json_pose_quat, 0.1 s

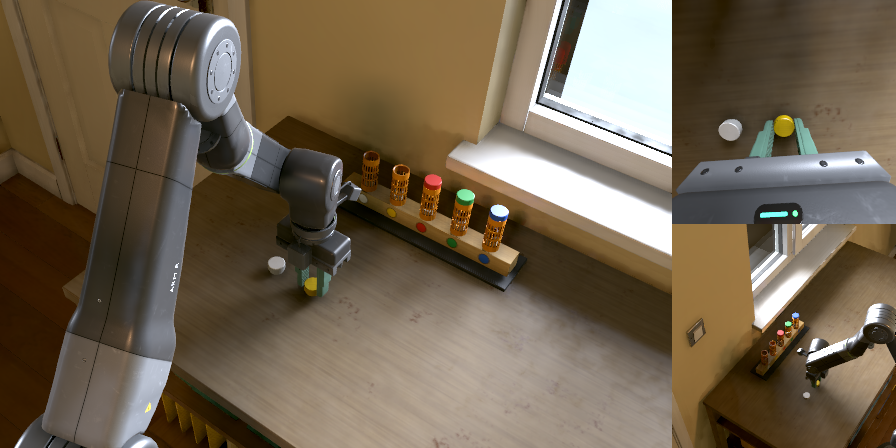R 547 76 22, 0 0 -100, 1 -100 0, 28. Base. Camera -86 -402 940, 59 40 -70, 59 -81 3
{"arm": {"position": [0.547, 0.076, 0.022], "rotation": [0.002, 1.000, 0.004, -0.001], "gripper": 0.028}, "base": [0.000, 0.000, 0.000]}

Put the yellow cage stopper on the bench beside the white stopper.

{"arm": {"gripper": 0.045}}
